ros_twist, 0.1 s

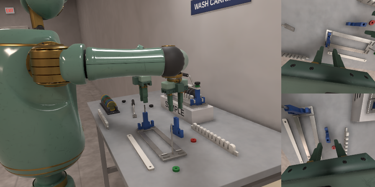R 545 -113 131, 1 1 -100, 100 -2 1, 40. L 459 15 158, -1 -1 -100, -16 -99 1, 30. Base. Camera -13 -845 434, 46 86 -24, 87 -48 -8

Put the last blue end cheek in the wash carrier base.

right_twist: {linear: {x: -0.002, y: -0.004, z: -0.096}, angular: {x: -0.13, y: 0.04, z: 0.00}}
right_gripper: {position: 0.040}
left_twist: {linear: {x: 0.000, y: 0.000, z: 0.000}, angular: {x: 0.00, y: 0.00, z: 0.00}}
left_gripper: {position: 0.030}
cmd_vel: {linear: {x: 0.000, y: 0.000}, angular: {z: 0.00}}
